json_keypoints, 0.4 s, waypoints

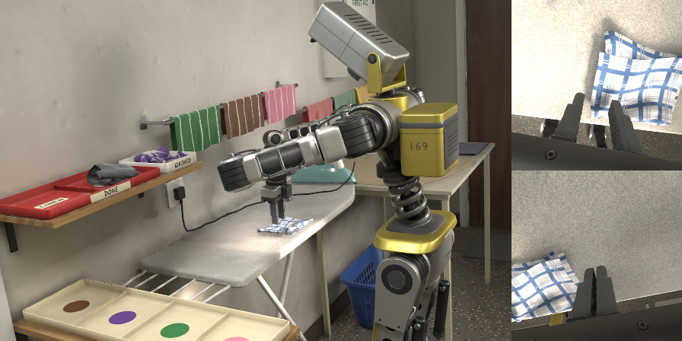R 471 -158 941, -20 1 -98, 0 -100 -1, 2. L 398 35 940, 10 -12 -99, 2 -99 12, 31. Base. Camera -519 1483 1513, 55 -80 -24, -84 -54 -10
{"right": {"points": [494.5, -158.4, 1058.3, 470.8, -146.4, 940.7, 470.9, -168.9, 940.5]}, "left": {"points": [385.8, 49.6, 1058.5, 398.0, 9.9, 943.0, 397.2, 60.4, 936.8]}, "base": [0.0, 0.0, 0.000]}

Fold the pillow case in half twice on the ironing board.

{"right": {"points": [496.2, -191.1, 1057.5, 472.3, -177.5, 940.0, 472.3, -203.7, 939.9]}, "left": {"points": [424.4, 29.9, 1057.7, 424.8, 4.7, 937.6, 424.5, 55.6, 937.7]}, "base": [0.1, 0.0, 0.000]}
